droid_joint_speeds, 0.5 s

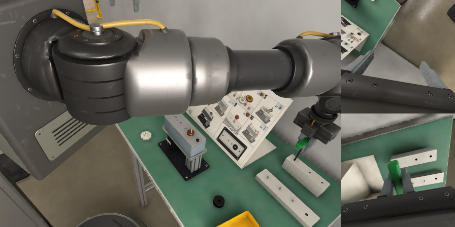R joints 84 46 -122 50 -58 18 -55, 560 -568 954, 0 0 -100, -41 -91 0, 17. L joints 117 18 -110 82 -83 27 150, 582 188 1256, 0 0 -100, 0 100 0, 110. Torso joints 902. Base. Camera -92 -473 1554, 61 41 -68, 55 -83 0

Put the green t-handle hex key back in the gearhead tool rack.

[-0.06, -0.04, 0.00, -0.08, 0.04, 0.03, -0.01, 1.00, 0.00, -0.01, 0.00, -0.01, 0.00, 0.00, 0.00, 0.00, 0.000, 0.000, 0.000, 0.000]
